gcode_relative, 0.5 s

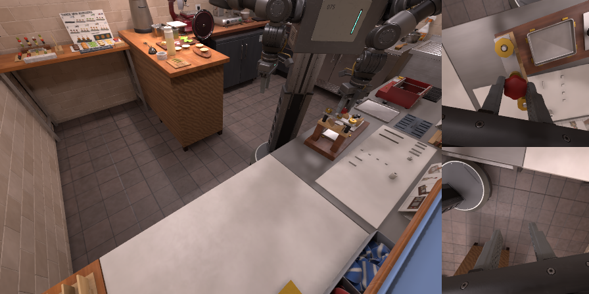R 432 -351 1182, 0 0 -100, 89 -45 0, 42. L 476 9 1114, 0 0 -100, -22 98 0, 32. Base. Camera 1214 -495 1580, -70 -4 -71, -7 100 0

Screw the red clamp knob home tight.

T2 G91 G1 X-0.1 Y0.1 Z-0.1 A0.0 B-0.1 C5.8 S43.4
